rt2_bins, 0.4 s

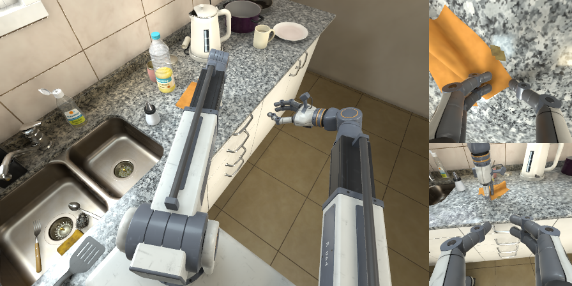R 607 208 1018, 3 91 -42, 100 -4 -1, 30, tips 0 -24 146, 12 23 147, -12 23 147. L 564 477 920, 1 18 -98, -6 -98 -18, 27, tips 0 22 145, 12 -22 147, -12 -22 147. Camera 18 44 1635, 46 34 -82, 60 -80 0

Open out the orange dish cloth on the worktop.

0 128 128 128 128 128 128 194 128 128 128 128 128 128 128 128 128 130 130 136 108 128 127 199 128 118 126 128 131 127 128 131 127
